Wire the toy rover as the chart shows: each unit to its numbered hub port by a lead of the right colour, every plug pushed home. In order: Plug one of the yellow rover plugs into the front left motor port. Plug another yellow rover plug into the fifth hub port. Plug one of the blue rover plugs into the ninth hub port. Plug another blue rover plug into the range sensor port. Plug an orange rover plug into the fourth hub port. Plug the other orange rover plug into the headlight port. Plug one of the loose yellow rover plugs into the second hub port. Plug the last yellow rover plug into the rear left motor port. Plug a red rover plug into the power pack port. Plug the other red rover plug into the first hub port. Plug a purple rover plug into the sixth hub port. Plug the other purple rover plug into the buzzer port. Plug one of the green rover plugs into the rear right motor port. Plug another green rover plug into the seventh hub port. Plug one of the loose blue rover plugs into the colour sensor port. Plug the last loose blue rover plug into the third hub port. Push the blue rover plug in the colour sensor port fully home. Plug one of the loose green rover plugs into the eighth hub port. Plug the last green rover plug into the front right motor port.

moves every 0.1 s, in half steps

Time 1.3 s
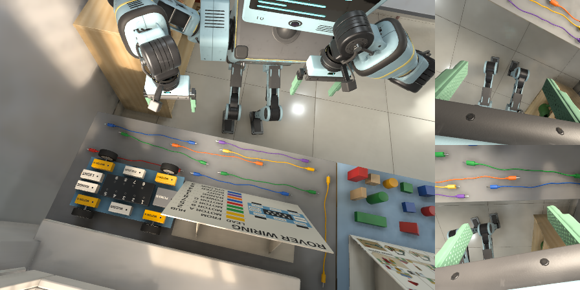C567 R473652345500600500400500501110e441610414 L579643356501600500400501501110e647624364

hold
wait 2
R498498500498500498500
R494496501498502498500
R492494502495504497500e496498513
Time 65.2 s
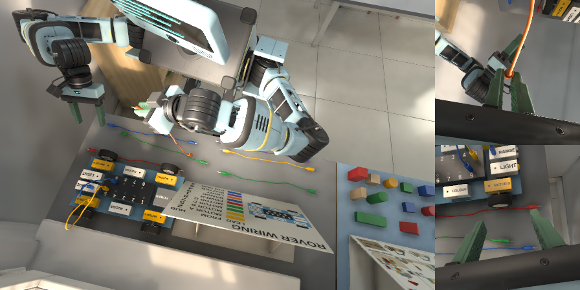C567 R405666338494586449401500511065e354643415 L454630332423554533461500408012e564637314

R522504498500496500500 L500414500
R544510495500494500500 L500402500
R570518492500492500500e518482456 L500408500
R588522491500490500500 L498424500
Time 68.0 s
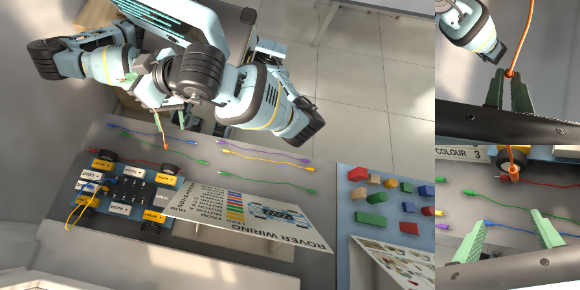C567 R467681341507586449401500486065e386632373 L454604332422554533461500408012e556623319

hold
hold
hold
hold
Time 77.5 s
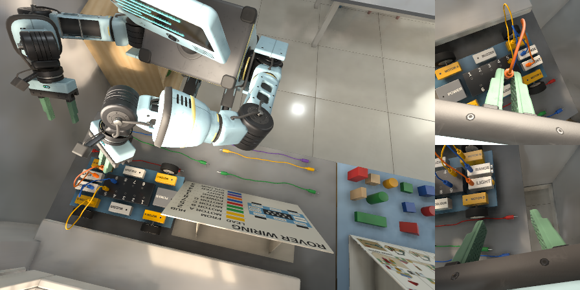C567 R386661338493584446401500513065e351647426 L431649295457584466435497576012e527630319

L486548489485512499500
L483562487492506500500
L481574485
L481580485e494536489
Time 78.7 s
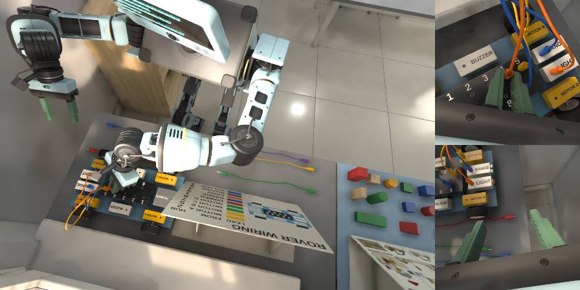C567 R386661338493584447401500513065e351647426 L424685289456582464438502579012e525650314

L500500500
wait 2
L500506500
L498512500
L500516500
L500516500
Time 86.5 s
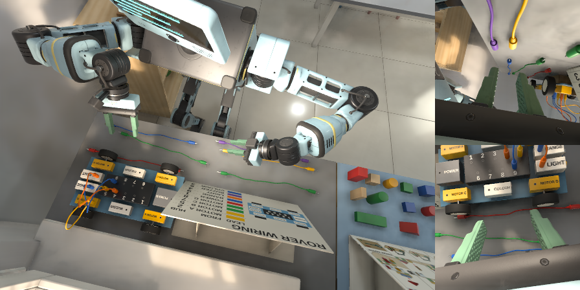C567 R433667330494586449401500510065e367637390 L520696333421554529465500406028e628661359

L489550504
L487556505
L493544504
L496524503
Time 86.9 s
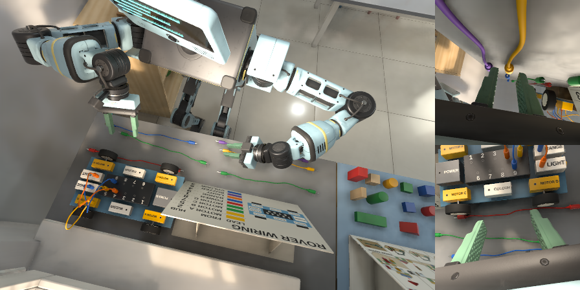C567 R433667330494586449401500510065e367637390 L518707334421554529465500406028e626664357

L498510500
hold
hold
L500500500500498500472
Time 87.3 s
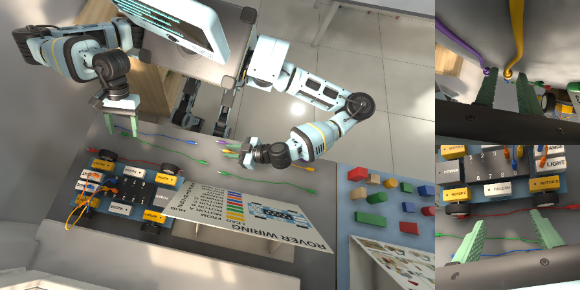C567 R433667330494586449401500510065e367637390 L517708334421554529466500406028e626664356

hold
hold
hold
L502496500
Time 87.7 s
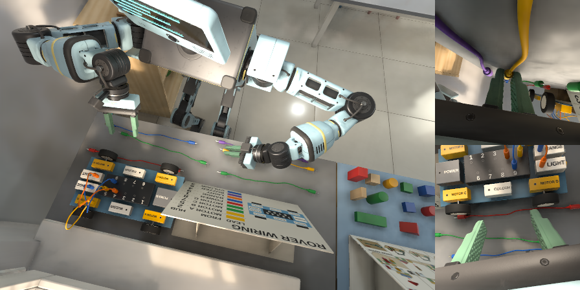C567 R433667330494586449401500510065e367637390 L517708334421554528466500406012e626664357

L504484499
L504466497
L493444495500502498500
L474428493499502496500
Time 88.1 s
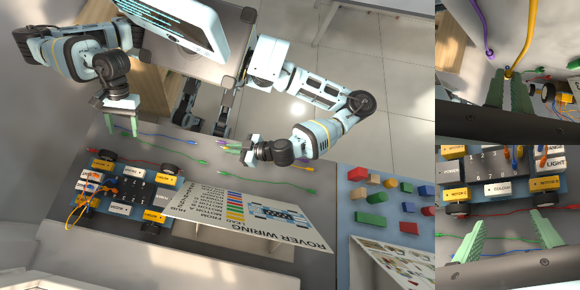C567 R433667330494586449401500510065e367637390 L517699333422555529466500406012e627663357

L452424493499502494500
L436424494497502494500e455502427
L429424493497502494500e441492418
L427424494497502494500e437486419
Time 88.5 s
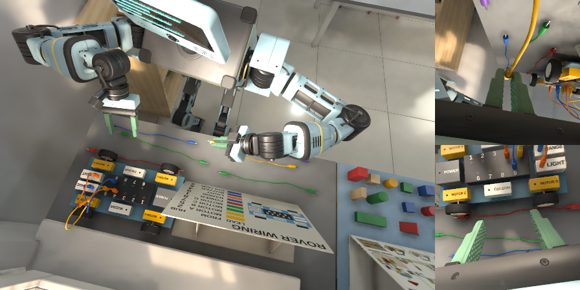C567 R433667330494586449401500511065e368637390 L503682331425560529464500407012e618663342

L427426494497502494500
L428426496496502493500
L428424496498502492500
L428424496499502494500
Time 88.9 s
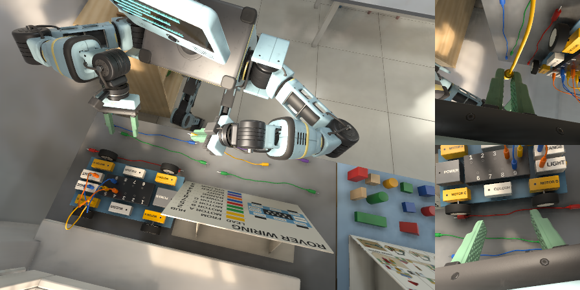C567 R433667330494586449401500511065e368637390 L489667330429564529463501407012e600657325

L428426496497502494500e409446453
L432428495497502494500e418442465
L448434494497500494500
R502500500 L470444492497500496500
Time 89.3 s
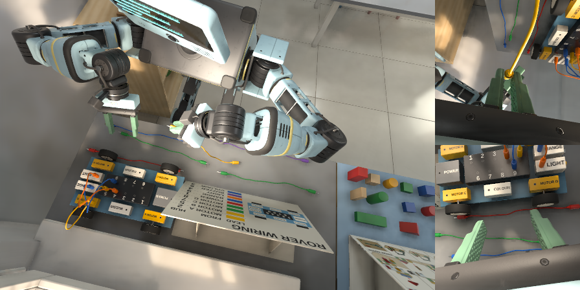C567 R432667330494586449401500511065e368637390 L474650329433569529461501408012e582645317

R508502500 L494456491
R518504500500498500500 L513464491
R544510506500492500500 L521468492
R569518509500486500500e532490465 L523470491
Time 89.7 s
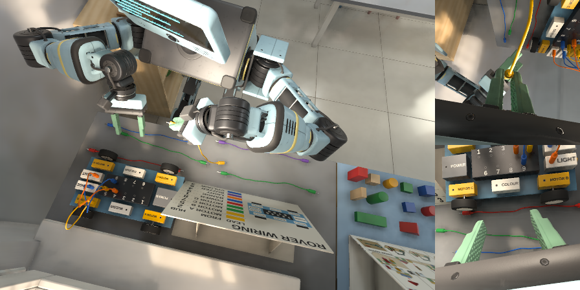C567 R440668330497586448400500506065e370636387 L476642327433568528461500408012e580642317

R587522507500482500500e544488455 L519466492
R593522508500482500500 L513460493
R596522510500482500500 L506454497
R596524510500482500500 L500446500500500502500
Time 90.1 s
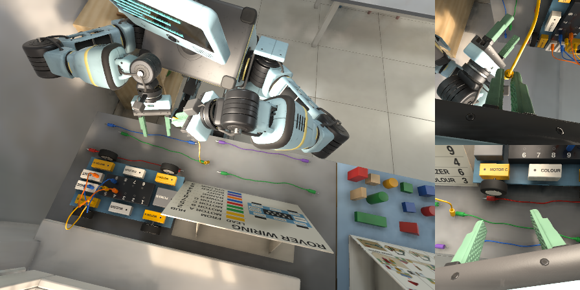C567 R460673332503586449400499493065e381635376 L479633326433568529461500408012e579638318

R596524510502482498500 L496428503504500507500
R596522510500482498500e569496456 L496410503507500513500e485466507
R596522510500482500500e572494459 L496400501507500517500
R589520509500482500500e566500465 L498400500506500519500
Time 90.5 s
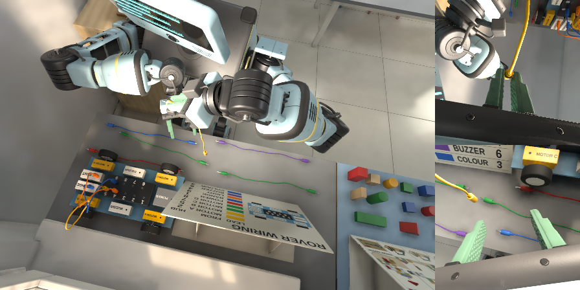C567 R481678335510586450402500479065e397634365 L478612326426560531461500408012e576631319

R566516505500488498500 L498424500505500515500
R540510504500492498500 L498454500504500509500
R519504502 L498478500
R506502501500498500500
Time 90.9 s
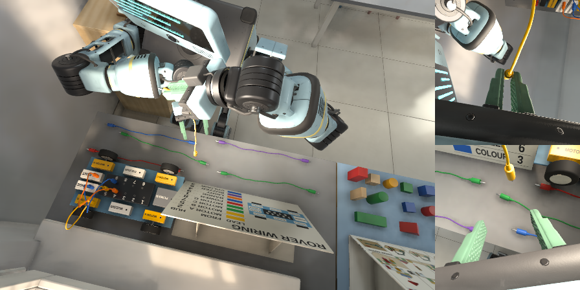C567 R489680336513586450403500474065e405635362 L478603326423555533461500408012e573628319

R500500500
hold
hold
hold
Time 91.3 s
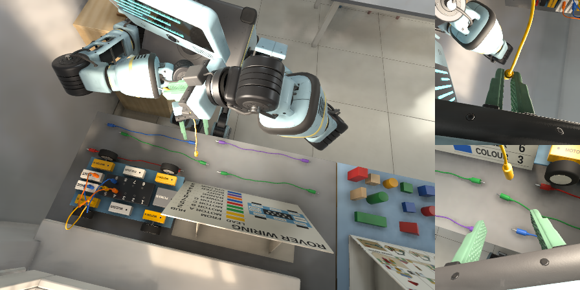C567 R489680336513586450403500474065e405635362 L478603326423555533461500408012e573628319

hold
hold
hold
hold
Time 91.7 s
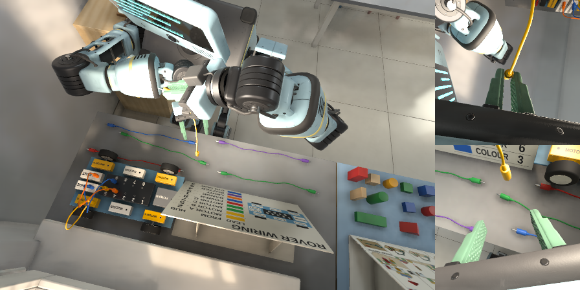C567 R489680336513586450403500474065e405635362 L478603326423555533461500408012e573628319

hold
hold
hold
hold
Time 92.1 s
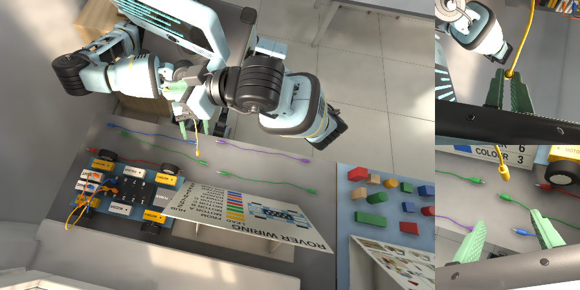C567 R489680336513586450403500474065e405635362 L478603326423555533461500408012e573628319

hold
hold
hold
hold
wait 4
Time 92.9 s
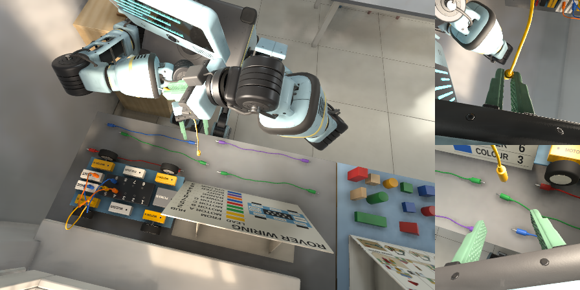C567 R489680336513586450403500474065e405635362 L478603326423555533461500408012e573628319

hold
R502500487500500500471
R504500471
R508500449
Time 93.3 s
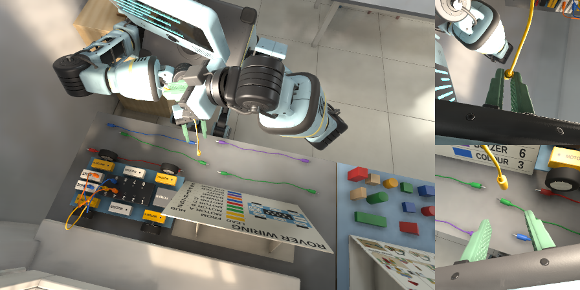C567 R490680332513586450403500474049e405636361 L478603326423555533461500408012e573628319

R510500437498500500500
R508500439
R509500451
R506500470
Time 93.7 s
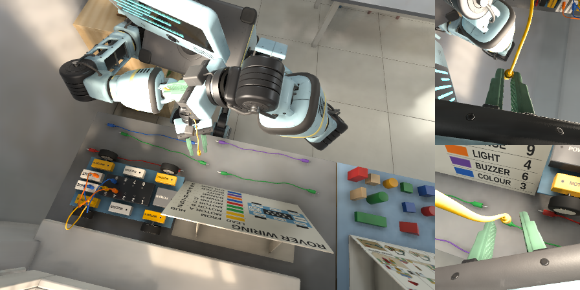C567 R492680319513586450403500474036e409638359 L478603326423555533461500408012e573628319

R503500483
hold
hold
R502500500500500500464
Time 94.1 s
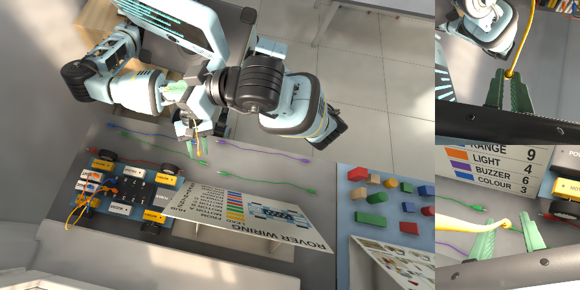C567 R492680318513585450403500474036e409638359 L478603326423555533461500408012e573628319

hold
hold
hold
hold
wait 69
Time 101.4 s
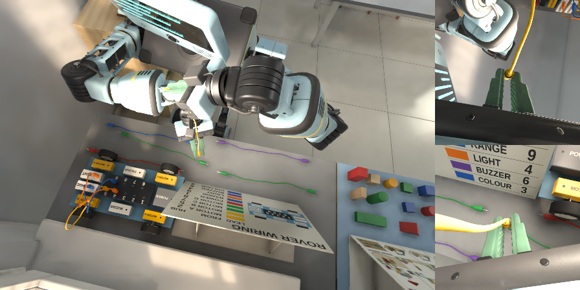C567 R492680318513585450403500474012e409638359 L478603326423555533461500408012e573628319

hold
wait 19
R486492493500496500500e487492507 L511510492496504499500
R470482483500492498500 L528520484491508496500
R453468468500486498500 L546534473482512493500
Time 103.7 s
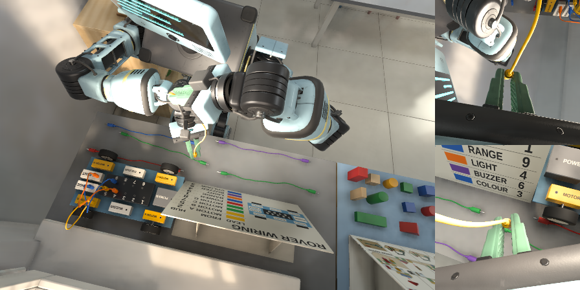C567 R488678315516585450405500470012e406638360 L482606324425558533457496410012e575629319

R438460455500482500500 L558546464476518492500
R434462444500480500500 L566550461474520491500
R435472437500480500500 L566552461473520489500
R437486429500480500500 L552554465473520489500
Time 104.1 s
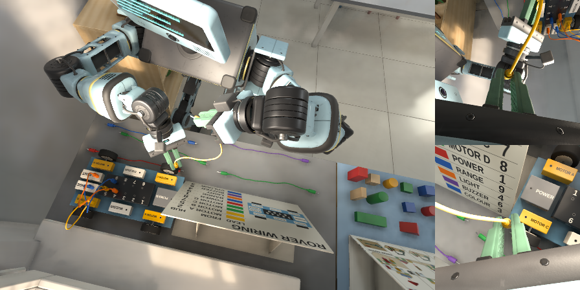C567 R474670302523585454410500456012e396640364 L496618315434569530444482419012e581635319

R439494420500480500500e484520503 L535556471473520489500
R447498417500480500500e501516496 L510558478473520489500e502510498
R457498415500480500500e520516486 L491558485474520491500
R473500414498480498500e537516479 L480556492474518491500
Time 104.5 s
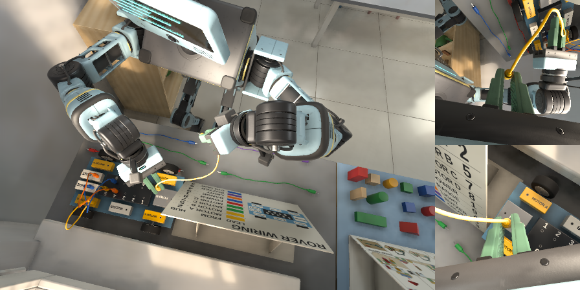C567 R463670283531586459419502442012e396644362 L497631311444579525431472434012e582638319

R485504415498482500500e556512473 L476558492476518491500
R496522427500484500500e560514474 L472556493476518491500
R503542444498486500500 L472558491474520491500
R506556466498492500500 L472558491474520491500
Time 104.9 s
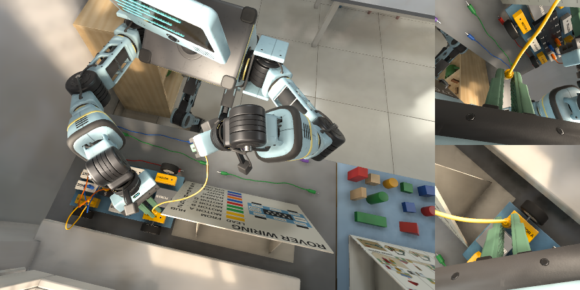C567 R463676269536585462426502433012e408648357 L491643309454587516419466451012e578640316

R507564484 L474558493474518491500
R505550495500498500500 L478544494480514494500
R502530500 L487528496487510496500
R500512500 L494514499
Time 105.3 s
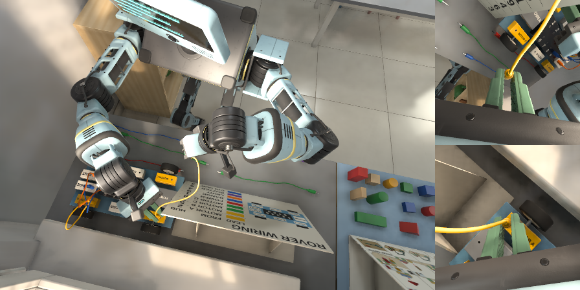C567 R463686268536585463427502432012e409654356 L487652308459591509414464464012e574643315

hold
L500502500500500500500
hold
R500502500
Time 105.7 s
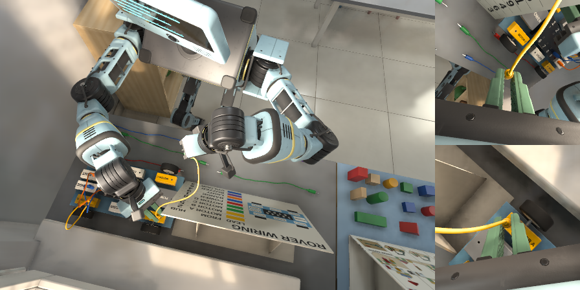C567 R463686268536585463427502432012e409655356 L487652308459591508414464464012e574643315

R502506498
R501512496
R500516498
R498516498
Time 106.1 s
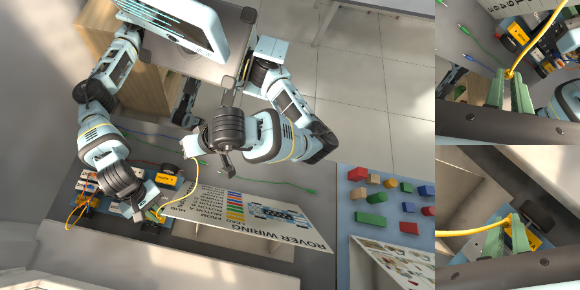C567 R463688267536585463427502432012e409656356 L487652308459591508414464464012e574643315

R500518498
R502522500
R500526500
R500530500
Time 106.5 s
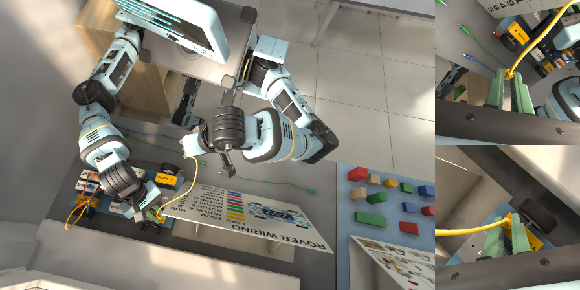C567 R463691267537585462427501432012e409658356 L487652308459591508414464464012e574643315

R500530500
R500524500502500502500
hold
hold
R500512498
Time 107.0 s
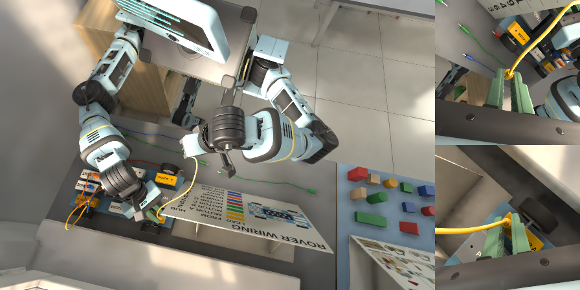C567 R463692267537584461427501432012e408659356 L487652308459591508414464464012e574643315

R500506498505500503515
R500504500502500502507
hold
L500498500
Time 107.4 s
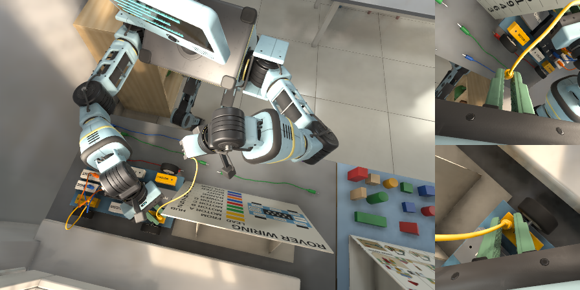C567 R463692267537585462427501432019e408659356 L487652308459591508414464464012e574643315

R500498500
R498488502e498486500
R493474507
R485452515 L496502501498502498500
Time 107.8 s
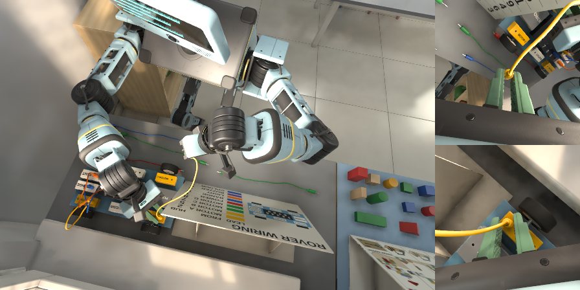C567 R463691268536585462427501432019e407657356 L487652308459591508414464464012e574643315

R476430525 L491504498495504497500
R468422535 L476510491487508496500
R459426543 L460516483478514494500
R446448556e430474538 L449520479474520491500
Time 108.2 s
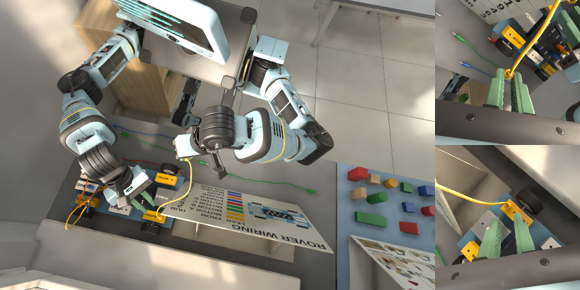C567 R456674275536585462426501432019e399650360 L482654306462593502411464473012e569642313

R434470570 L445522478471522489500
R430484579 L442522477471520489500e444484497
R430486581 L440520477469520490500
R430486581 L442522477470522492500
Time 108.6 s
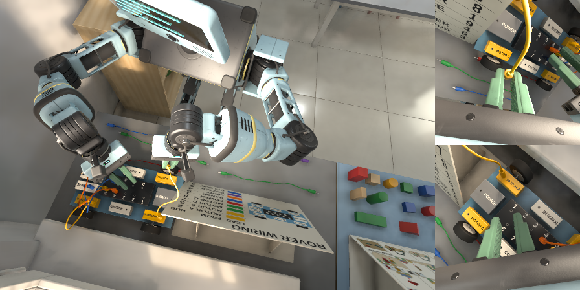C567 R441668292536585462426501432019e380648372 L470659300470594487405469496012e556639312

R430490581502500500506 L442524477472522491500
R433490574504502499500 L442522477471522489500
R438492567506506499500e451502561 L441520479469522490500
R453496550511514494500e466498545 L440518477470522492500
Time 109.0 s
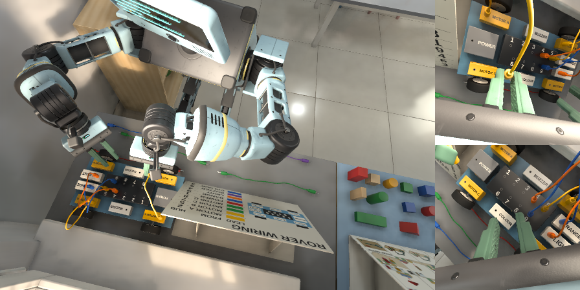C567 R426666308536585462425502434025e366650387 L457664295474592472404478519012e544639313

R465500531517520491500e481496528 L442518477470522492500e453494507
R471502520520526490500 L444520476469522490500e455490511
R474500515522528488500 L447524478472520491500
R474502513522528488500 L457538478474518493500
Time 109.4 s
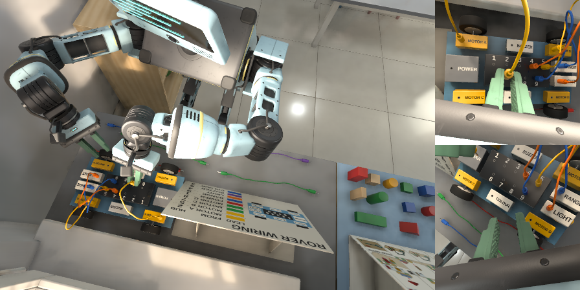C567 R419666314536588468415517451025e363650391 L444669290475586456408492537012e534638315

R476500511520530488500 L471550479478516494500
R478502512522528488500 L485562487487510496500
R478500512520526490500 L492564491
R482500510515520493500 L497550494
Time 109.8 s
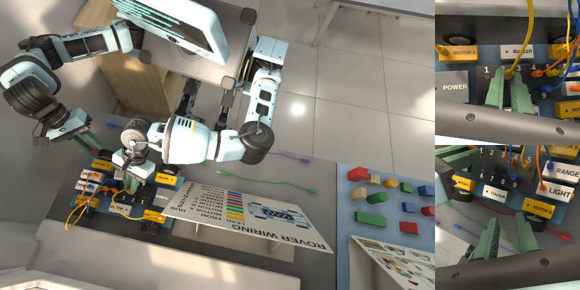C567 R414666316538589474409530471025e362649393 L440679287474582449411499545012e531644313

R489500506509514494500 L500528498500500500500
R494500503 L502510500
hold
R500500500
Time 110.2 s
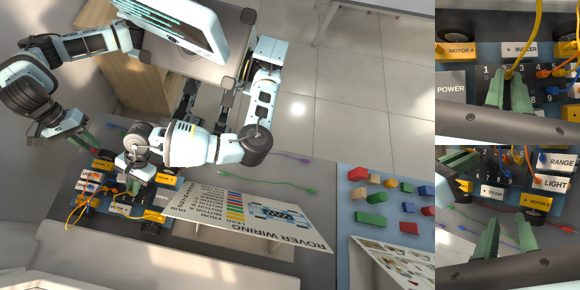C567 R412666317539589475408535481025e361649394 L440685286474582449411499545012e531647313

hold
L500502500
L500506500
L500512500e498500500
L500514500
